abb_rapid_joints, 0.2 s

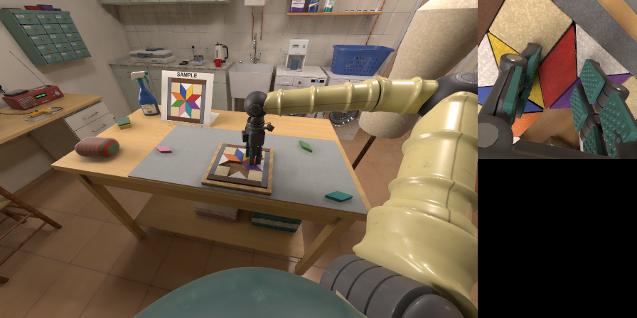R joints 130 61 55 125 -75 -81 -22, 586 -285 917, 0 0 -100, -98 19 0, 43. Torso joints 506. Base. Head -22 41. Camera 128 -33 1362, 70 -28 -66, -38 -93 0
MoveAbsJ [130.1,61.2,54.9,125.1,-74.6,-80.7,-22.2], vmax, fine, tool0;
g_MoveTo 42.6;
Set_torso [505.6];
Set_base [0.0,0.0,0.0];
Set_head [-22.2,41.3];

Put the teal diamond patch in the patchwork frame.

MoveAbsJ [130.5,61.3,55.0,125.1,-74.3,-81.1,-22.4], vmax, fine, tool0;
g_MoveTo 51.8;
Set_base [0.2,0.1,0.0];
